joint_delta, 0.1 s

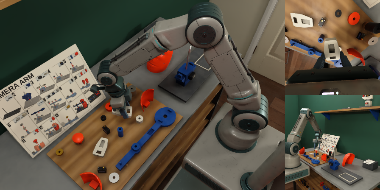R joints -21 30 10 103 -7 60 -2, 461 212 135, -18 -13 -97, 59 -81 0, 47. Torso joints 501. Base. Camera 50 613 946, 39 -49 -78, -78 -63 0

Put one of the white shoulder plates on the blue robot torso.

R545457499571458472393490 B500500500
